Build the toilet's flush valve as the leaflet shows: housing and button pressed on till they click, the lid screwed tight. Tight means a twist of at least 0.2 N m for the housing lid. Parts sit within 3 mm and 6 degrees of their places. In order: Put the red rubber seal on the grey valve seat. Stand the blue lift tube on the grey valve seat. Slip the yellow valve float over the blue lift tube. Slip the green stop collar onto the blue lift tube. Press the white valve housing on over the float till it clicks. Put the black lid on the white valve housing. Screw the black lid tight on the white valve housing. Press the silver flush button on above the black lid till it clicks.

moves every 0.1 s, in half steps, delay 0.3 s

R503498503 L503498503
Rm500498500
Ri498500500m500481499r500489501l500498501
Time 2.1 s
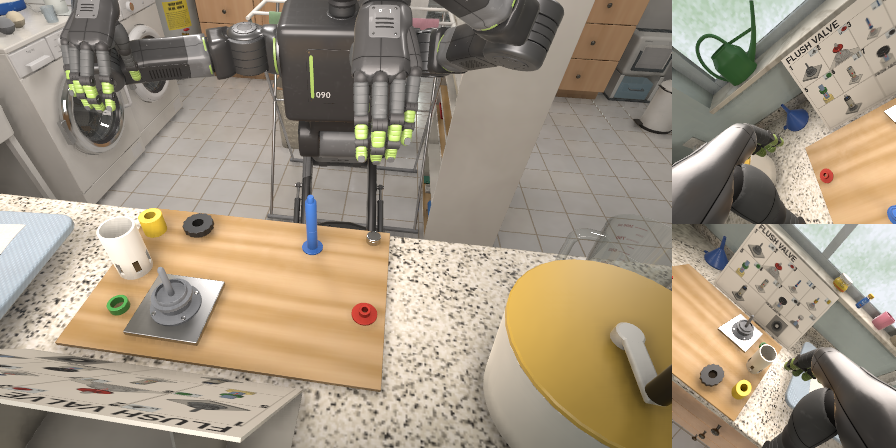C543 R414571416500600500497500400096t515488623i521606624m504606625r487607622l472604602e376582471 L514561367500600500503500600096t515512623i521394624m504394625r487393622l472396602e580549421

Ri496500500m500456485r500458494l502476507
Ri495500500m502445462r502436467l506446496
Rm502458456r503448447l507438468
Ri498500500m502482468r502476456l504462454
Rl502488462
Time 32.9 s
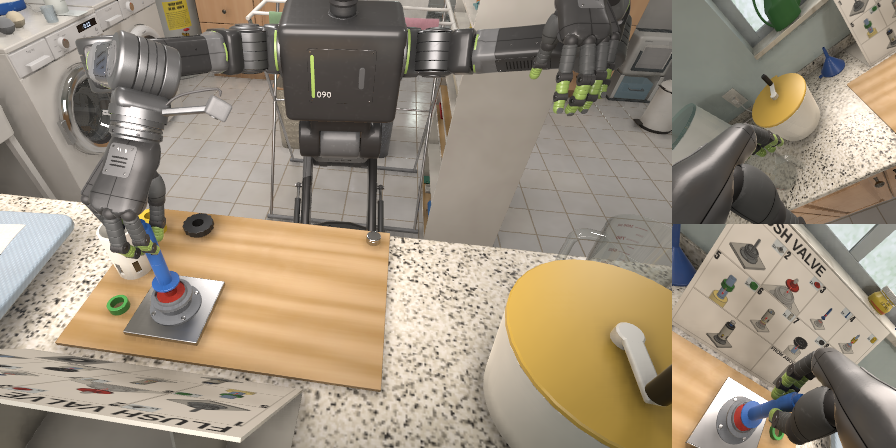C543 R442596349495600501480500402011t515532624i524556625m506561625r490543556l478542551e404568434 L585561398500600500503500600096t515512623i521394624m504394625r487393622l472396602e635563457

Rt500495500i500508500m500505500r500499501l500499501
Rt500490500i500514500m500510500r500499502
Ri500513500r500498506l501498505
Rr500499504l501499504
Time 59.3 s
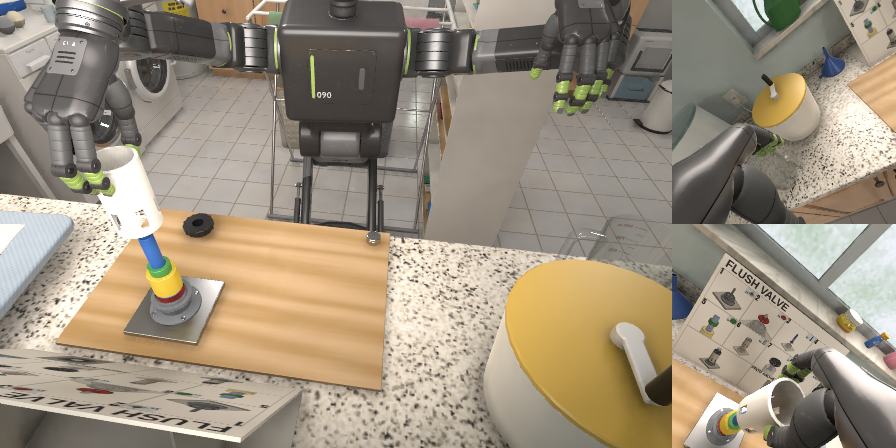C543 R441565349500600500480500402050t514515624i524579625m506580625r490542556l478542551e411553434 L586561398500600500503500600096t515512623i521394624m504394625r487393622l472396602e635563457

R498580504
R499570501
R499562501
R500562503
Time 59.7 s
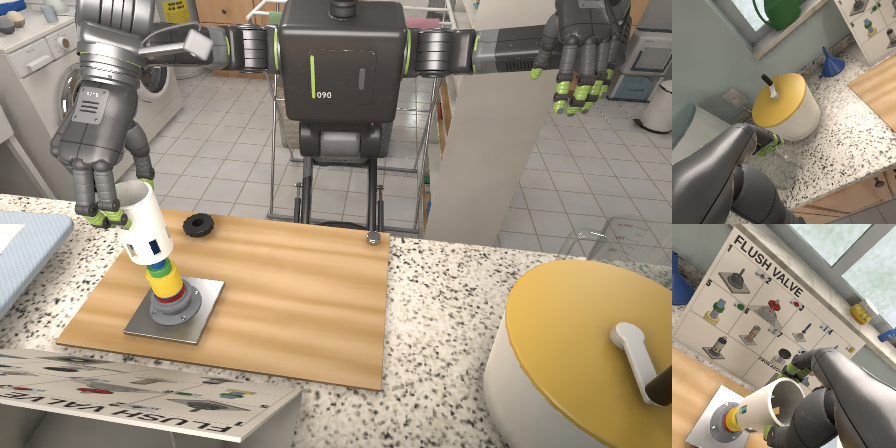C543 R441579349498600502480501402050t514515624i524579625m506580625r490542556l478542551e407559434 L586561398500600500503500600096t515512623i521394624m504394625r487393622l472396602e635563457

R500564503
R500554503
R499536501
R499522501
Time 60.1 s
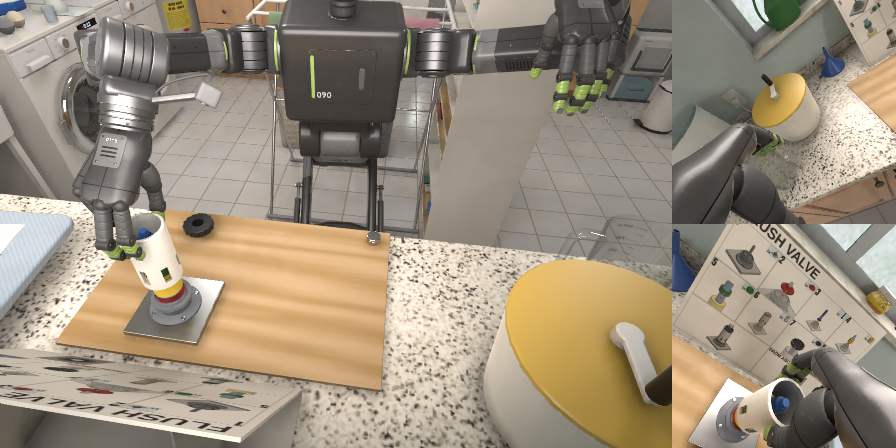C543 R441593349498600502480501402050t514515624i524579625m506580625r490542556l478542551e403566435 L586561398500600500503500600096t515512623i521394624m504394625r487393622l472396602e635563457

R500516503
R500516503
R499514501
hold
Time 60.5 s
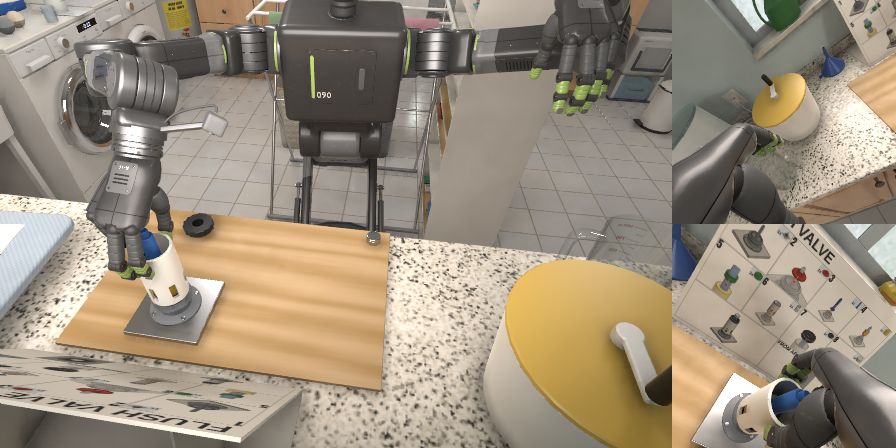C543 R441601349498600502480501402050t514515624i524579625m506580625r490542556l478542551e402569435 L585561398500600500503500600096t515512623i521394624m504394625r487393622l472396602e635563457

R499510501
hold
hold
R500502503t504537490i498482497r500501500
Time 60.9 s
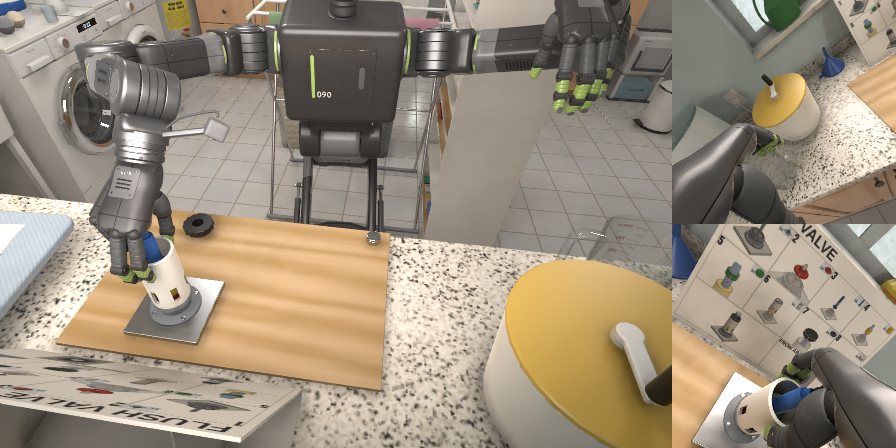C543 R441603349498600501480501402049t514515624i523579625m506580625r490542556l478542551e401570435 L586560398500600500503500600096t515512623i521394624m504394625r487393622l472396602e635563457

R500496503
R500492503
R500490503
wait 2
R500494503t502519497i499490499m500490498
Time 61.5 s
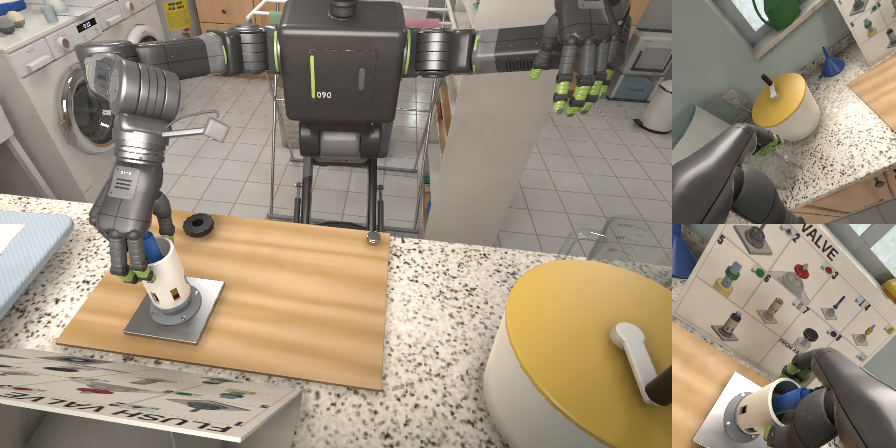C543 R441603349498600502480501402050t514515624i523579625m506580625r490543556l478542551e402570435 L585561398500600500503500600096t515512623i521394624m504394625r487393622l472396602e635563457

R500496503t499500500i500499500m500499500
Rt500499500i500501500m500501500
R500498503t500499500i500502500m500501500
Rt500499500i500502500m500502500
R500496503t500498500i500502500m500502500
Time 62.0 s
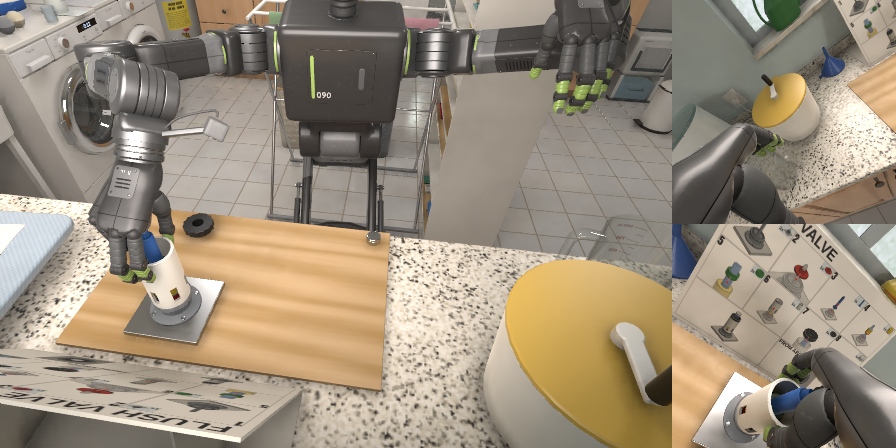C543 R441603349498600502480501402052t514513625i523580625m506581626r490543556l478542551e401570435 L585561398500600500503500600096t515512623i521394624m504394625r487393622l472396602e635563457

R499482501t500491500i500508500m500508500r500499502l500498503
R499464501t501490500i500510500m500510500r500498506
R499438501i500507500m500507500l501498506
R500418506t501498500i500501500m500501500r500499503l500500504
R499410517500496500500i500498500m500497500r500500502l500500502
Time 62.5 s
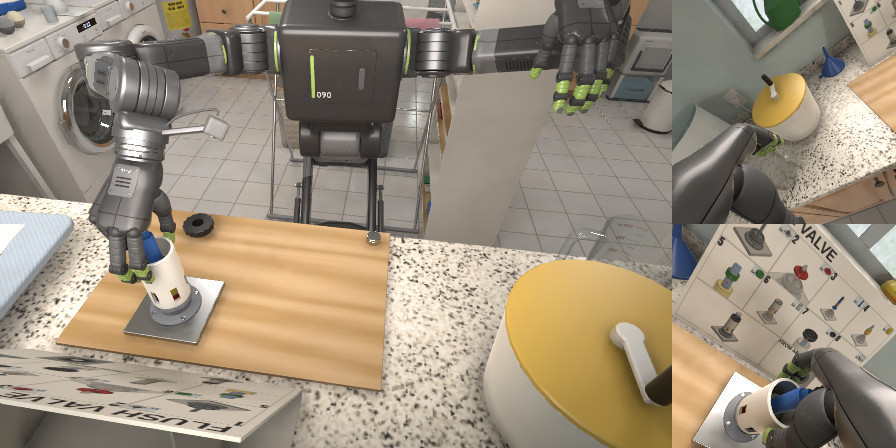C543 R441602349498600502480501402060t514510625i523584626m506585626r490542557l478542551e402570435 L585561398500600500503500600096t515512623i521394624m504394625r487393622l472396602e635563457

R499420537500492500500r500500502l500500502
R493446566500488500500t500501500
R491470596499486499500r500500502
R489500611499486499500r500500502l501500501
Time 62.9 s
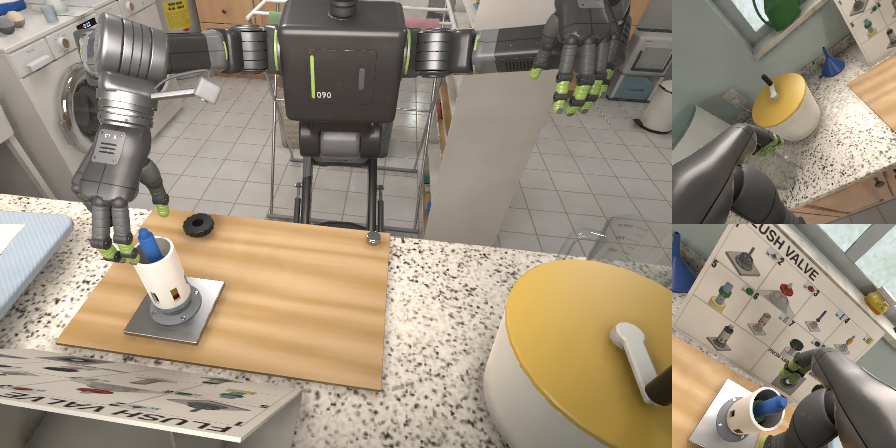C543 R442588350498600502480501402072t515503625i523590626m506591626r490540562l478540556e404564435 L586561398500600500503500600096t515512623i521394624m504394625r487393622l472396602e635563457

R489524614500486497500r500500502l501500501
R492548609501484499500
R493564602501484499500l500499501
R495576589501484499500
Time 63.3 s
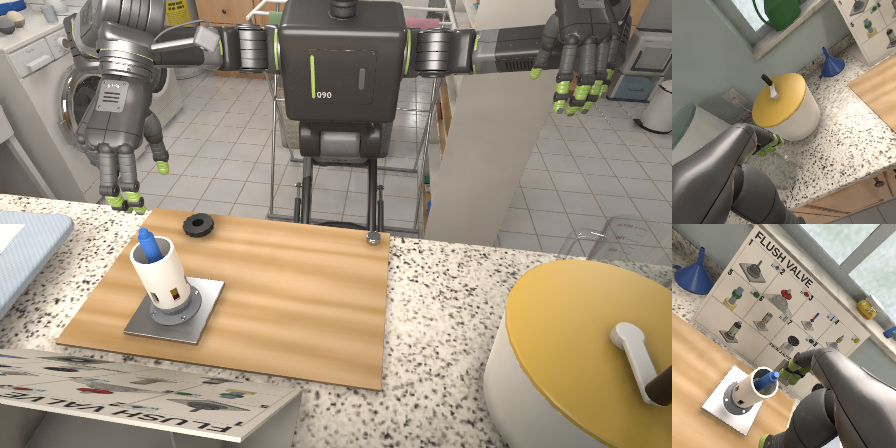C543 R440581365498600500489500401070t515504625i523589626m506589626r490540564l478540558e395563444 L585561398500600500503500600096t515512623i521394624m504394625r487393622l472396602e635563457

R496586581501484499500e454540570
R496598566501484499500e459536571
R495604554501484499500e468536562
R497602538501486499500
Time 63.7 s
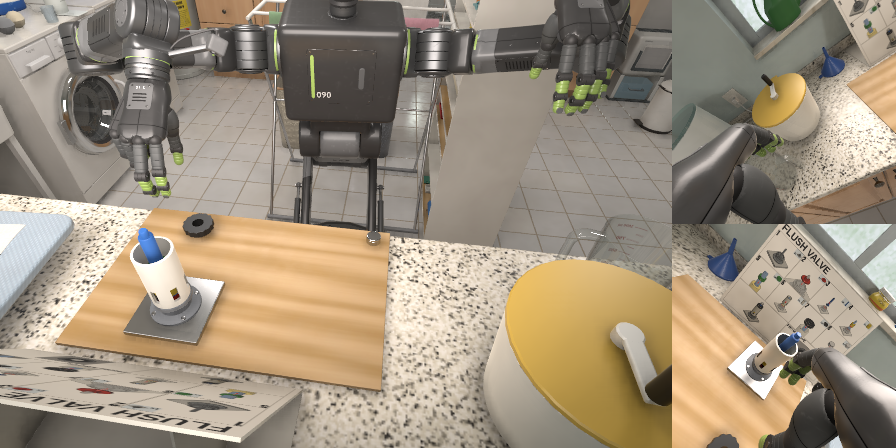C543 R439592384499600500499500400070t515504625i523589626m506589626r490540566l479539559e383570457 L585561398500600500503500600096t515512623i521394624m504394625r487393622l472396602e635563457

R499596525501486499500
R501572513499490499500
R500550506499492499500
R500524503
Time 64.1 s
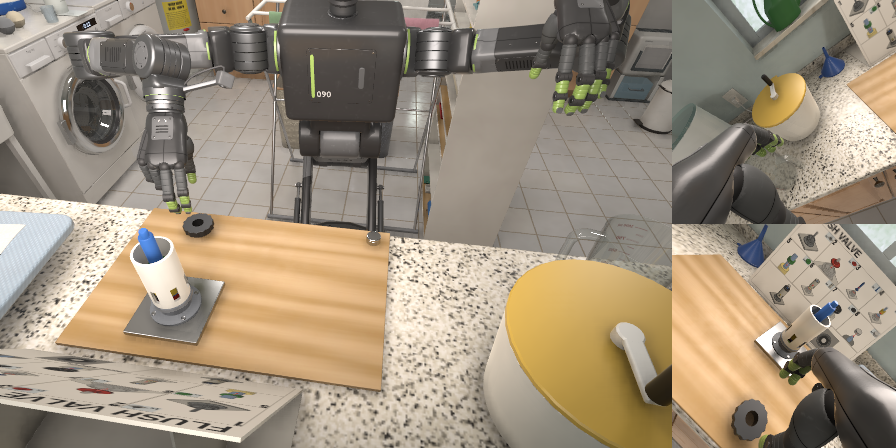C543 R438611395499600500509500400070t515504625i523589626m506589626r490540566l478539560e377577469 L585561398500600500503500600096t515512623i521394624m504394625r487393622l472396602e635563457

hold
hold
hold
R499514501t500499500
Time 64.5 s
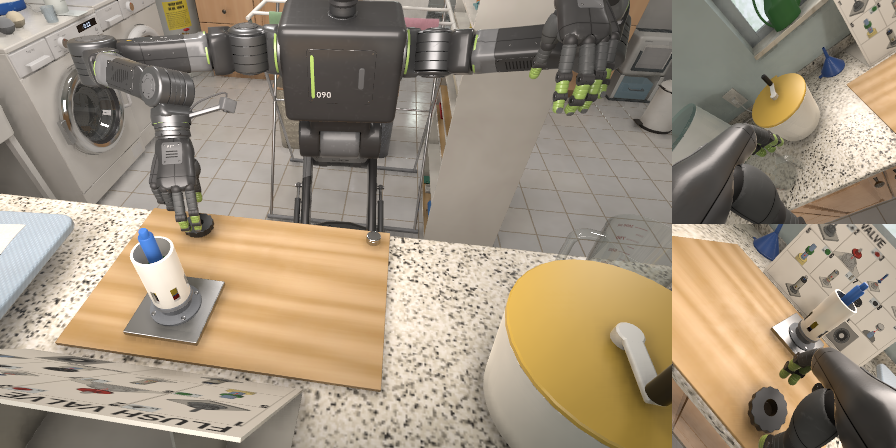C543 R438623396500600500515500401070t515504625i523589626m506589626r490540566l478539560e375581473 L585561398500600500503500600096t515512623i521394624m504394625r487393622l472396602e635563457

R499530501t500507500i500497500m500496499r500500499l500501499
R499538501t500501500i500499500m501498500r500500501l501500500
R500530503t500503500i500496500m501495500
R500516503t500503500i500496500m500495500r500500501
R501506501t500503500i500496500m500495500
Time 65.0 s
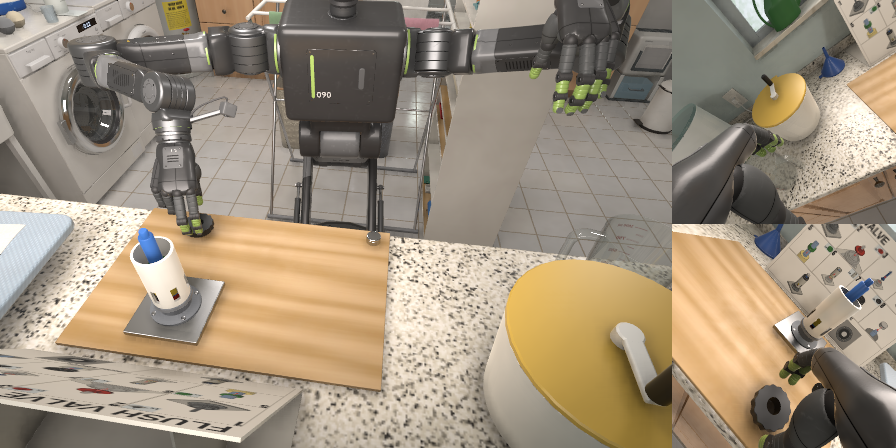C543 R438626396500600500515500401069t515505625i523589626m506588626r490540566l478539559e375582473 L585561398500600500503500600096t515512623i521394624m504394625r487393622l472396602e635563457

Rt500503500i500496500m500495500
Rt500503500i500496500m500495500
Rt500503500i500495500m500495500
Rt500503500i500495500m500499500
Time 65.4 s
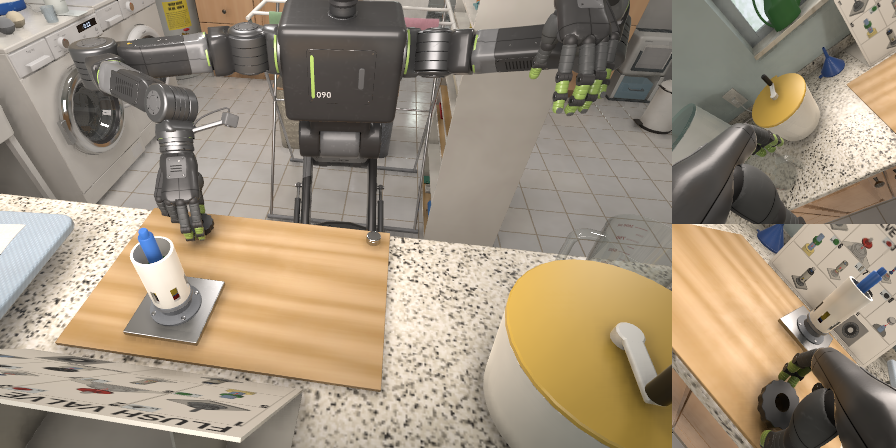C543 R438630396500600500515500401059t515509625i523584626m506583626r490540566l479539560e375583473 L585561398500600500503500600096t515512623i521394624m504394625r487393622l472396602e635563457

Rt500498500i500495500
Ri500495500
Rt500513499i500495499m500493498r500500498l500500499
Rt502529495i499490498m499487496r500500497l500500498
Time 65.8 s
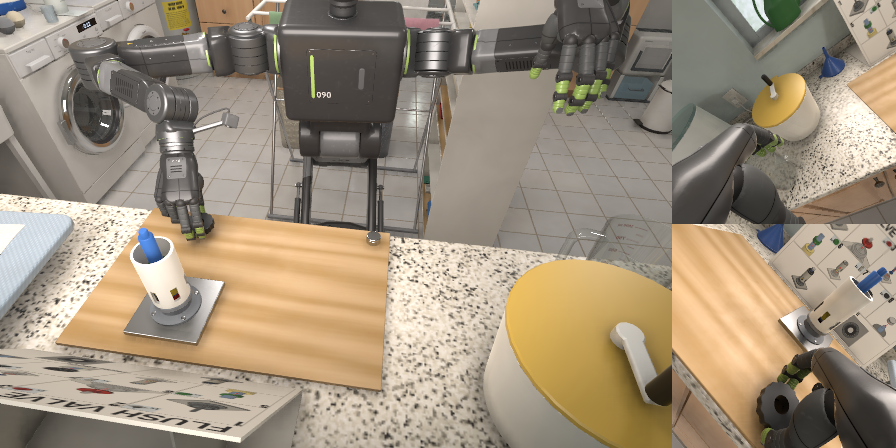C543 R438630396500600500515500401053t515511625i523579626m506579626r490540566l479539560e375583473 L585561398500600500503500600096t515512623i521394624m504394625r487393622l472396602e635563457

Rt503539491i499485497m499483495l500500497
Ri498484497r500500497
Rt503537490i498481496m500480494r500500497l501501497
Ri498480496r500500497
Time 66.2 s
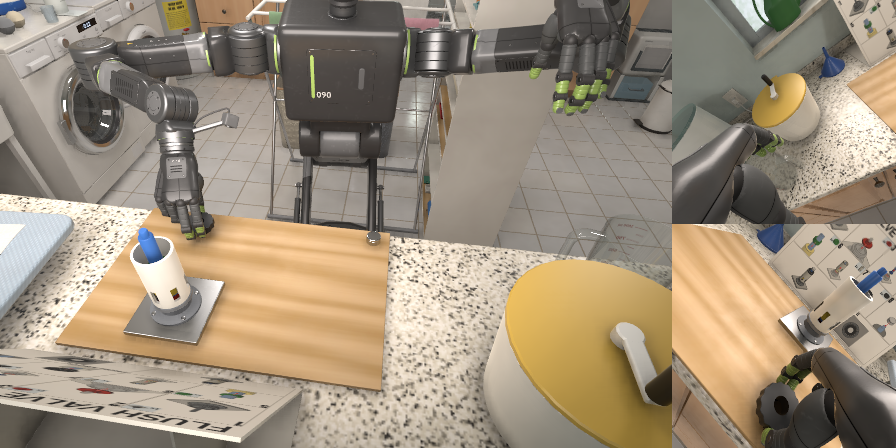C543 R438630396500600500515500401050t515512625i524577625m506577625r490540565l479539559e375583473 L585561398500600500503500600096t515512623i521394624m504394625r487393622l472396602e635563457

Rr500500497l501501498
Rt502537490r500500497l500500498
hold
Ri498481496m500481495r500501497l500500498
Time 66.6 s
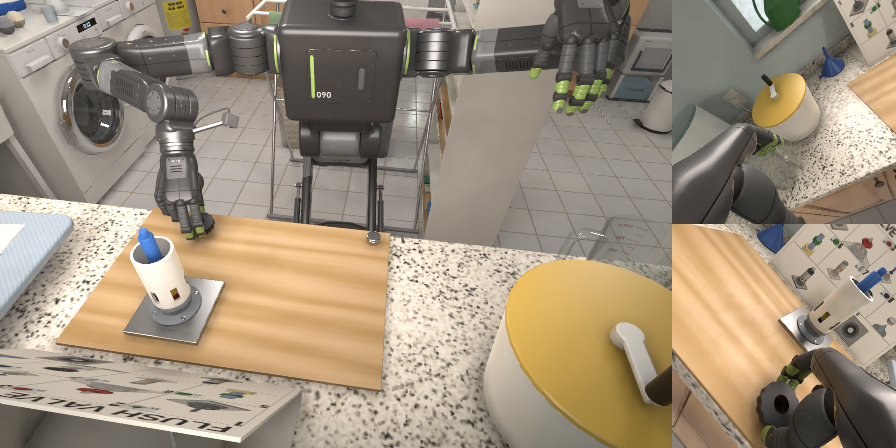C543 R438630396500600500515500401049t516513625i524577625m506577625r490540561l479540555e375583473 L585561398500600500503500600096t515512623i521394624m504394625r487393622l472396602e635563457

R499496501
R499482501
R500464500r499501499l500501499
R502438493
R502422485
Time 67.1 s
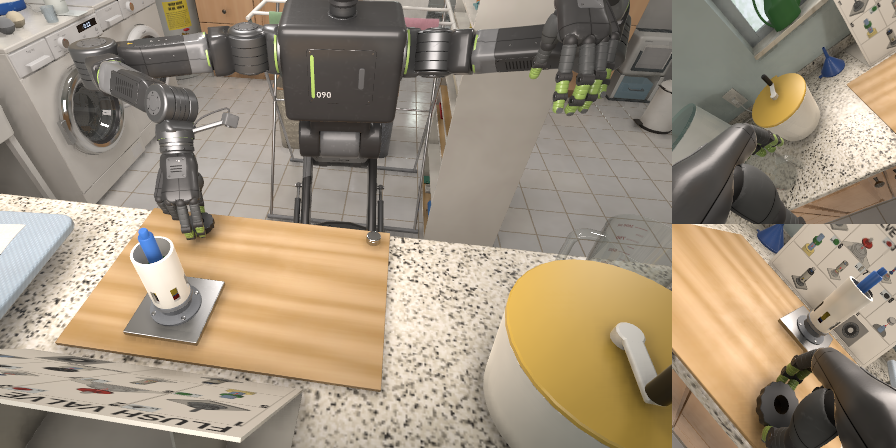C543 R438630396500600500515500401049t516513625i524577625m506577625r490541557l479540552e375583473 L585561398500600500503500600096t515512623i521394624m504394625r487393622l472396602e635563457

R503404468500498500500r500502499l500501499
R503402456e520466454
R504400442e525460447
R505406435500498500500
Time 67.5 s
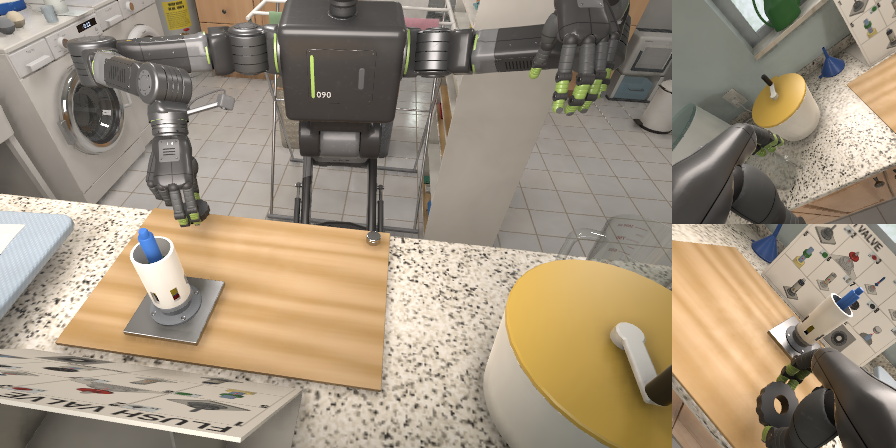C543 R438618394500600500514500401049t516513625i524577625m506577625r490542557l478541551e376581471 L585561398500600500503500600096t515512623i521394624m504394625r487393622l472396602e635563457

R505410429
R506414424500498500500
R504418419
R506422415499498501500
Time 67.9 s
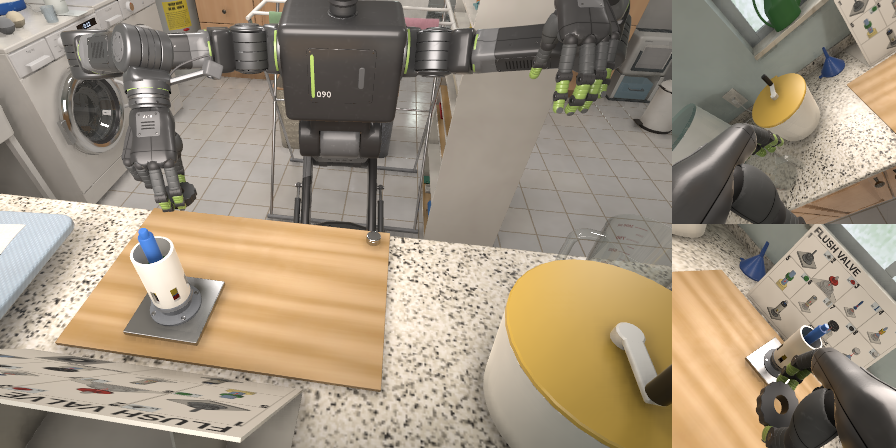C543 R439600382500600500516500401049t516513625i524577625m506577625r490543556l478542551e380574462 L585560398500600500503500600096t515512623i521394624m504394625r487393622l472396602e635563457

R506432412499498501500
R506440410
R505462417499498501500
R504484428
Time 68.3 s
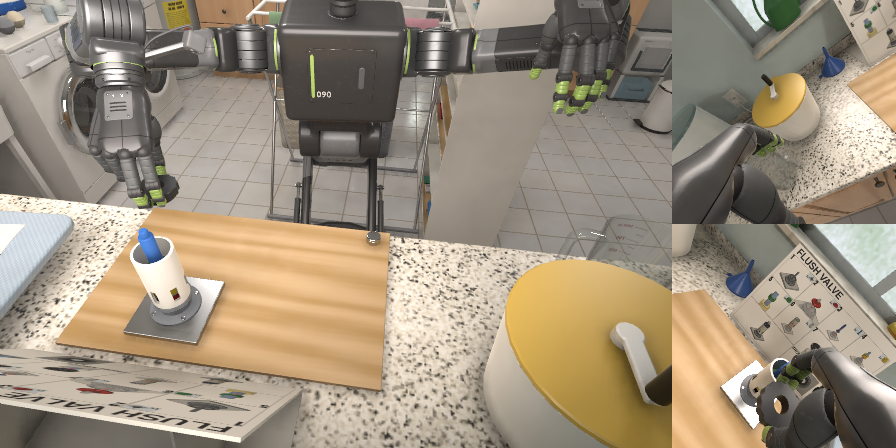C543 R440585367500600501517501401049t516513625i524577625m506577625r490543556l478542551e389567449 L585561398500600500503500600096t515512623i521394624m504394625r487393622l472396602e635563457

R500508453
R499520476497500500500
R497518494
hold
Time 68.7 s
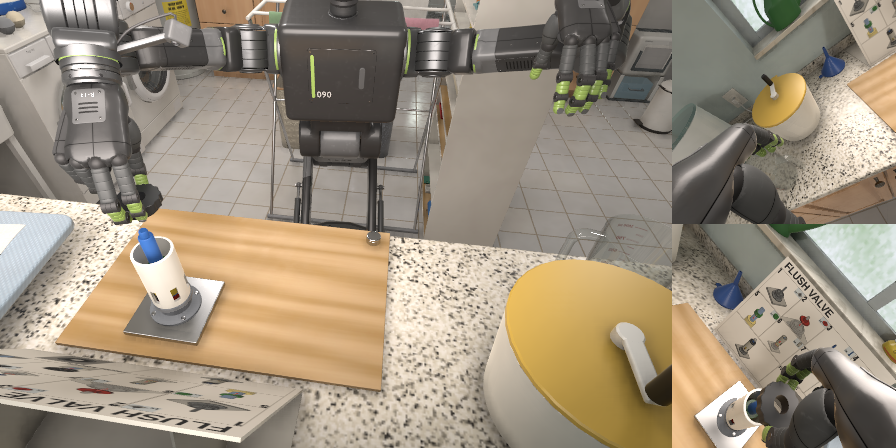C543 R441579351500600501518501402049t515513625i524577625m506577625r490543556l478542551e401562438 L586561398500600500503500600096t515512623i521394624m504394625r487393622l472396602e635563457

hold
R500498503
hold
R499504501
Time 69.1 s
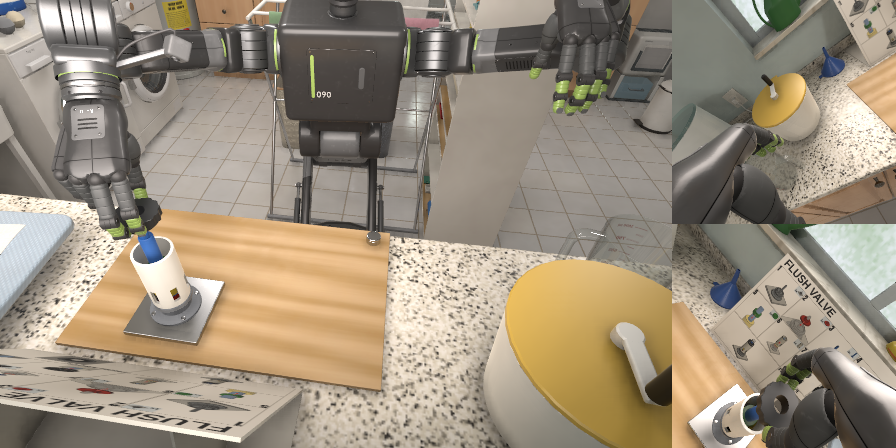C543 R441582349500600500519500402049t516513625i524577625m506577625r490543556l478542551e402564437 L585561398500600500503500600096t515512623i521394624m504394625r487393622l472396602e635563457

R499514499
R499524499
R499528499
R499532501
R500536503
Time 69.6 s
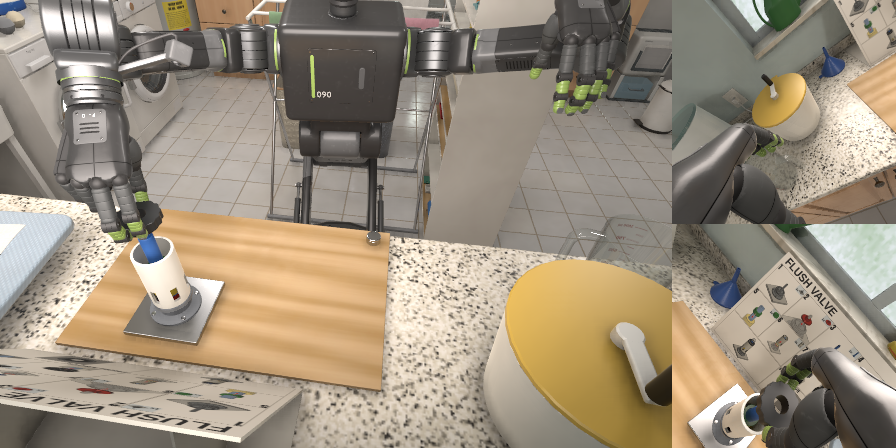C543 R441583349500600500519500402049t515513625i524577625m506577625r490543556l478542551e402564437 L586561398500600500503500600096t515512623i521394624m504394625r487393622l472396602e635563457

R500536503
R500532503
R499524501
R500520503
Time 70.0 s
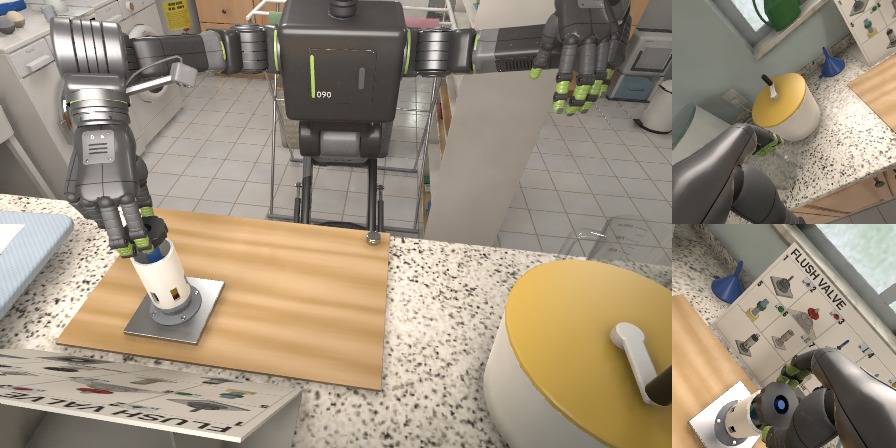C543 R441590348500600500519500402049t516513625i524577625m506577625r490543556l478542551e400568437 L585561398500600500503500600096t515512623i521394624m504394625r487393622l472396602e635563457

R499512501
hold
R500500503
hold
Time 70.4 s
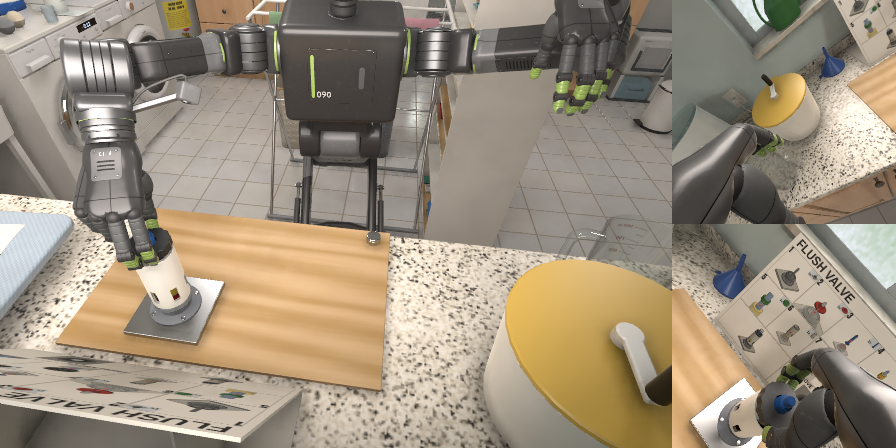C543 R441595348500600500518500402049t515513625i524577625m506577625r490543556l478542551e399570437 L585561398500600500503500600096t515512623i521394624m504394625r487393622l472396602e635563457

hold
R500500503501518499500
R500500503501540499500
R500502503501568501500e519476488
R497502503501588501500
R497500503501602501500
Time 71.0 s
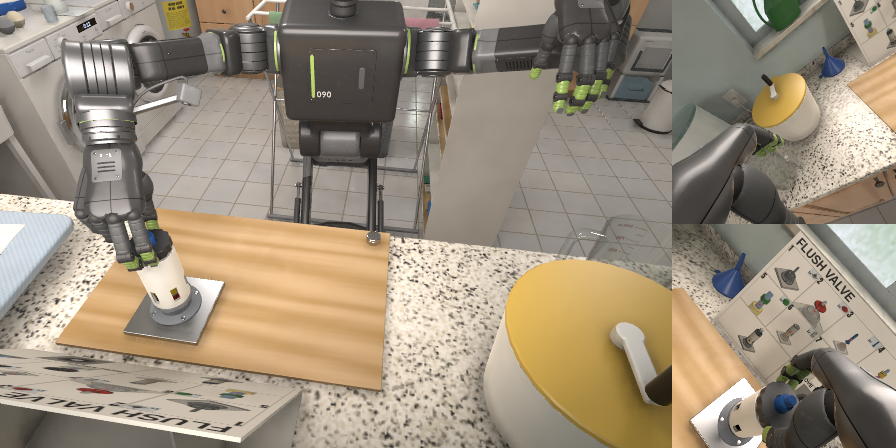C543 R441596348500600500516500401049t515513625i524577625m506577625r490543556l478542551e399570438 L585561398500600500503500600096t515512623i521394624m504394625r487393622l472396602e635563457

R497500503500606500500
R498502504500606500500
R497502506500606500500
R498502504501606501500t505537490m500480494
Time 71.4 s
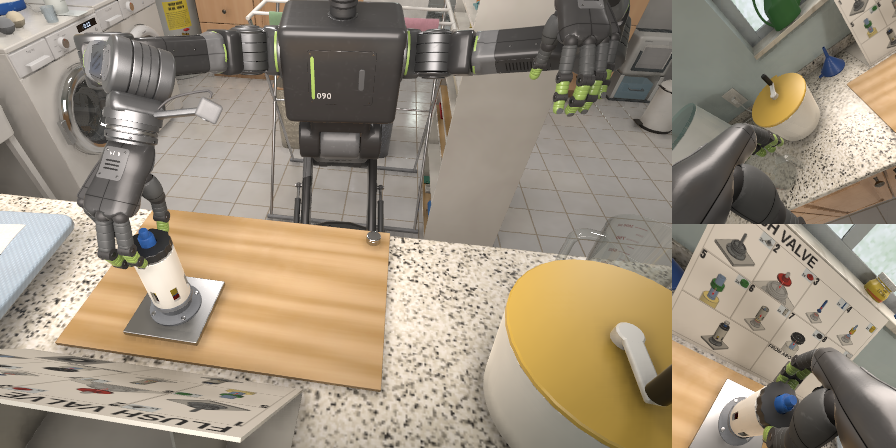C543 R441596348500600500465500406049t514513624i524577625m506577625r490543556l478542551e404566434 L586561398500600500503500600096t515512623i521394624m504394625r487393622l472396602e635563457

R500502506503602500500t503528494i498485497m500485496e602474463
R500502506503584500500t501510499i499495499m500495499e596468471
R500500506501562501500t499500500i500501500m499500500e577468486
R498500504500534500500t499499500i500501500m500501500
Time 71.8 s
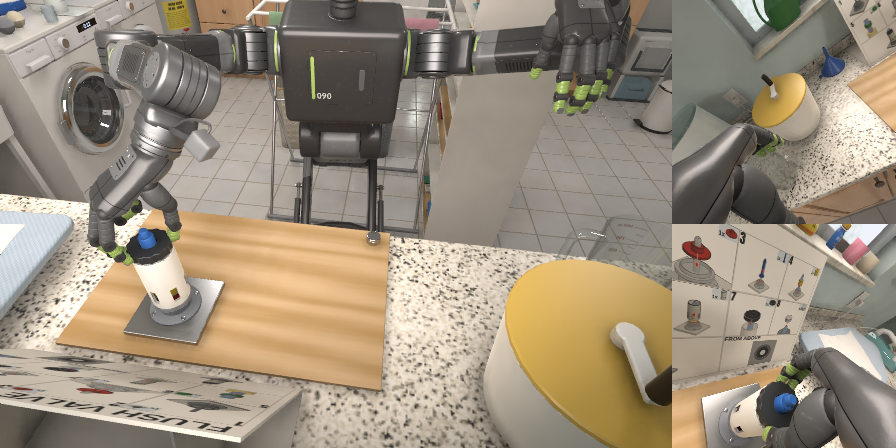C543 R440596348500600500413500450049t515513625i524577625m506577625r490543556l478542551e418562426 L586561398500600500503500600096t515512623i521394624m504394625r487393622l472396602e635563457

Rt499498500i500502500m500502500e524486497
Rt499498500i500502500m500502500
Rt500495500i500505500m500505500r500499501l500499501
R500496503500490500500t500492500i499510500m500510500r500500503
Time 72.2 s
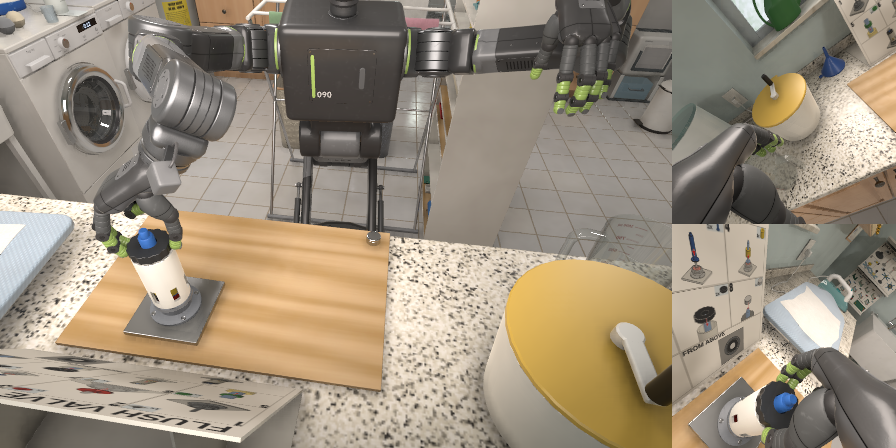C543 R440596349500600500401500489052t515511625i524578625m506578626r490543556l478542551e433557423 L586561398500600500503500600096t515512623i521394624m504394625r487393622l472396602e635563457

R500496503500472500500t500494500r500499505l501498505
R497496503500442500500t500497500r500497505l501499504
R497498503500414500500i500501500r500498506
R498498504499398499500t501501500l501498503
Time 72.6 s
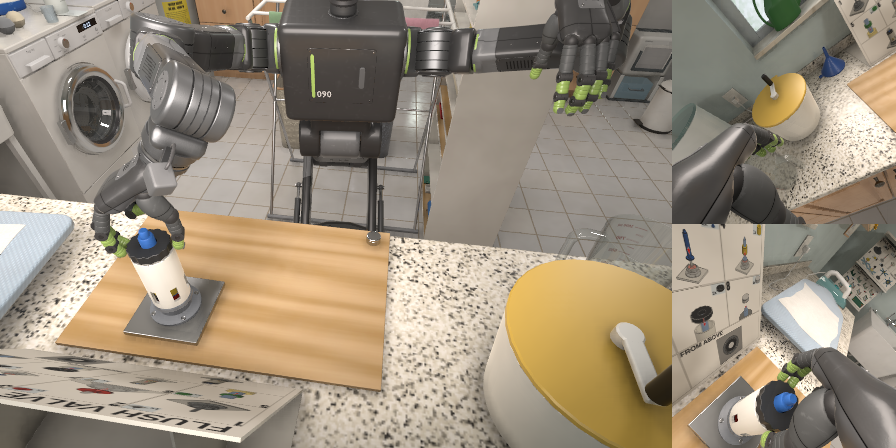C543 R441596349500600500400500491063t515506625i524584625m506584626r490543557l478541551e433556423 L586561398500600500503500600096t515512623i521394624m504394625r487393622l472396602e635563458

R500496503499394499500r500501503l501499503
R500496503499394499500t500501500r500500502
R500496503500392500500t500502500i500497500m500497500l500501502
R500498503501392499500t500503500i500498500m500498500
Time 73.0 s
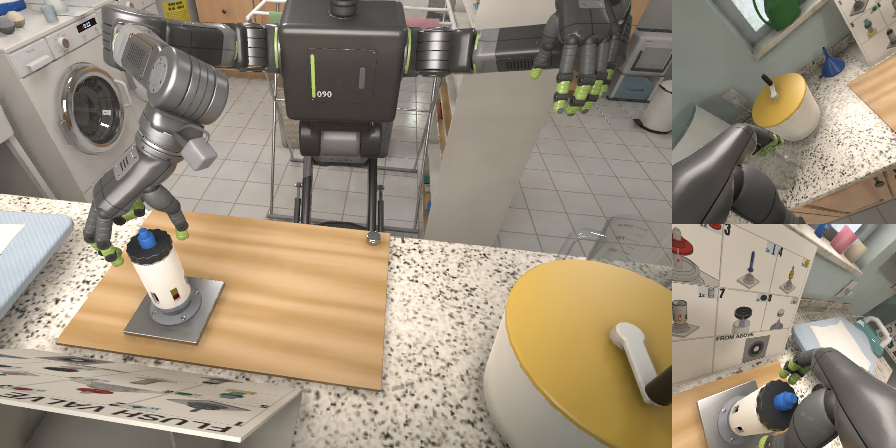C543 R441596349500600501417500444071t515503625i524589625m506590626r490540564l479539556e418555429 L586561398500600500503500600096t515512623i521394624m504394625r487393622l472396602e635563458

R500498503500396497500t500513500i500494500m500494499r500500498l500501499
R499498501499414499500t500503500i500496500m500496500r500500501l500500501
R497496500497436497500t500503500i500495500m500495500r500500501
R500498500499464499500t500503500i500495500m500495500
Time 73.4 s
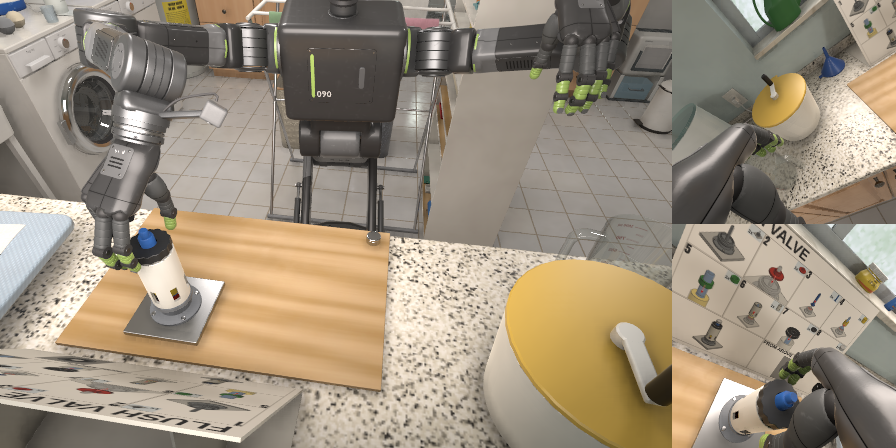C543 R441596349499600501472501404067t515505625i524587625m506588626r490540566l479539559e403559437 L586561398500600500503500600096t515512623i521394624m504394625r487393622l472396602e635563458

Rt500503500i500495500m500495500
Rt500503500i500495500m500499500
Rt500504500i500498500m500498500
Rt501518497i499491499m500491498r500500497l500500498
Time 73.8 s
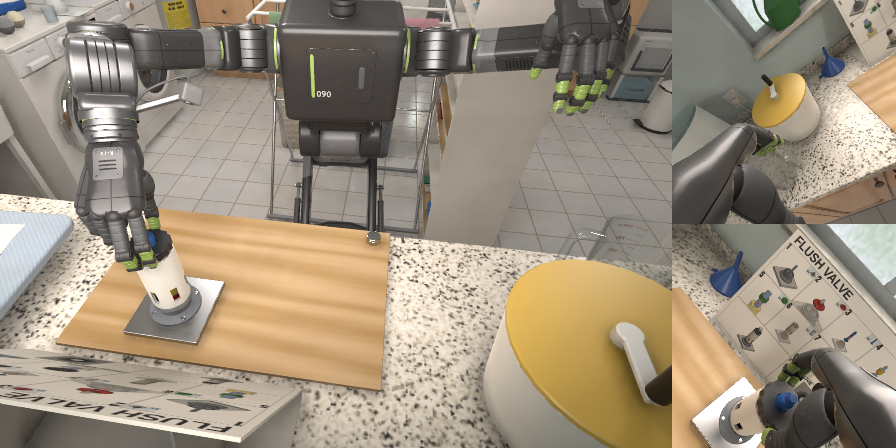C543 R441595349500600500518500402056t515511625i524582625m506582625r490540566l479539560e398563440 L585561398500600500503500600096t515512623i521394624m504394625r487393622l472396602e635563457

R500498503500504500500t502531493i499485498m500484496l501500497
R500498503500520500500t503535491i499482497m500482495r500500497
R500498503500540500500t503535490i498480496m499480495r500500497l501501497
R500498503500568500500t504535490i498480496m499480495r500500497
R501498501500588500500r500500497l500500498
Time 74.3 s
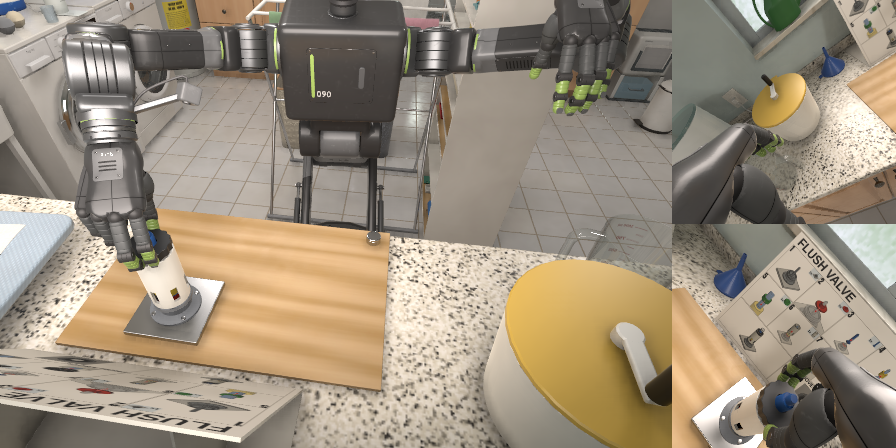C543 R441596349500600500518500402050t515515624i524580625m506581625r490540564l479539558e398564440 L585561398500600500503500600096t515512623i521394624m504394625r487393622l472396602e635563457

R500498503500600500500r500500497l500500498
R500500503500604500500
R499498501501604501500r500501497l500501498
R499498501501604501500
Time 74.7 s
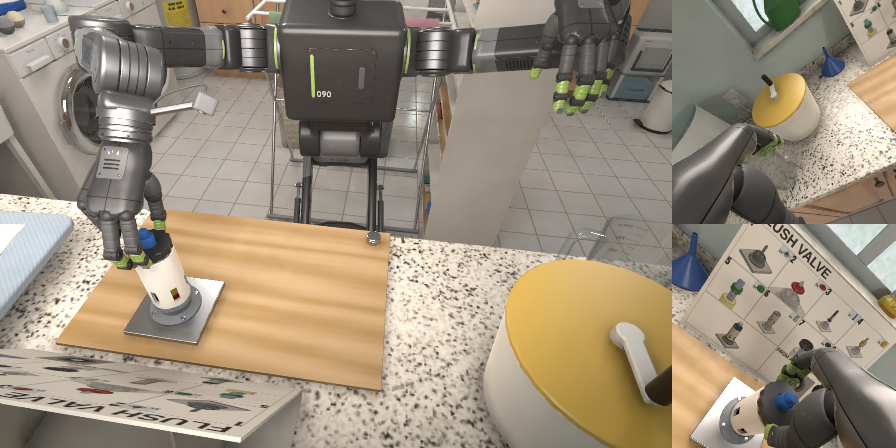C543 R441596349500600500488500401049t514516624i524579625m506580625r490540561l479540555e401560438 L585561398500600500503500600096t515512623i521394624m504394625r487393622l472396602e635563458

R500498503501604501500
R500498503500600500500t503527494i498485498m500486497l500500499
R500498503500582500500t501509499i499495500m500495499l501500500
R498500504500560500500t500499500i500501500m500501500r500500501l500500501e573500476 Le499500499
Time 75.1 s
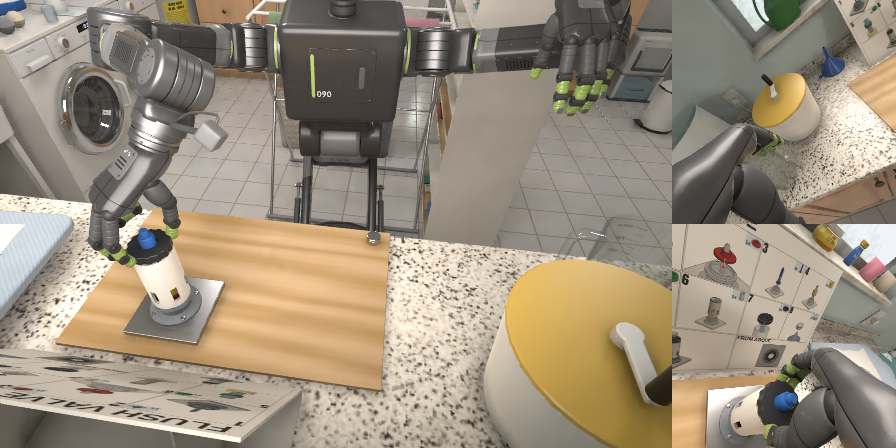C543 R441596349500600500423500436049t515516624i524579625m506580625r490541558l479540553e415556430 L586561398500600500503500600096t515512623i521394624m504394625r487393622l472396602e635563457

R498498504500534500500t500499500i500501500m500501500l500500501
Rt500498500i500502500m500501500
Rt500498500i500502500m500502500
R497498503500498500500t500494500i500505500m500505500r500500501l500499501e504494502
